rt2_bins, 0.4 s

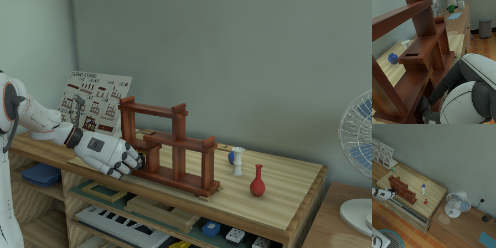R 594 162 63, 74 0 -67, 0 -100 0, 4, tips 21 48 176, 22 85 178, 9 62 105, -14 57 94, -30 55 85. Base. Camera -153 -505 475, 82 51 -28, 53 -85 0

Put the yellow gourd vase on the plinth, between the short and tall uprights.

0 133 128 128 128 128 128 247 128 128 128 128 128 128 128 128 128 128 128 128 128 128 128 128 128 128
